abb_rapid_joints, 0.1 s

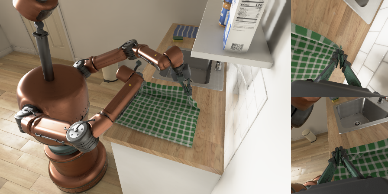R joints 111 35 -63 84 -67 56 -18, 558 247 1028, 0 76 -65, 100 0 0, 2. L joints 121 50 -79 68 86 -91 -38, 866 219 1027, 40 14 -91, 90 13 42, 3. Torso joints 176. Camera 895 -621 1721, -25 70 -67, 95 33 -1
T_ROB_R: MoveAbsJ [111.5,35.3,-62.9,83.7,-66.6,56.2,-17.9], vmax, fine, tool0;
T_ROB_R: g_MoveTo 2.3;
T_ROB_L: MoveAbsJ [120.6,49.7,-79.5,67.5,86.4,-90.6,-37.6], vmax, fine, tool0;
T_ROB_L: g_MoveTo 2.8;
Set_torso [176.3];

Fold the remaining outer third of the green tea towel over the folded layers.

T_ROB_R: MoveAbsJ [101.4,43.3,-57.7,94.2,-66.1,49.0,-21.0], vmax, fine, tool0;
T_ROB_R: g_MoveTo 0.0;
T_ROB_L: MoveAbsJ [123.2,43.4,-85.2,71.5,77.8,-93.5,-37.9], vmax, fine, tool0;
T_ROB_L: g_MoveTo 5.8;
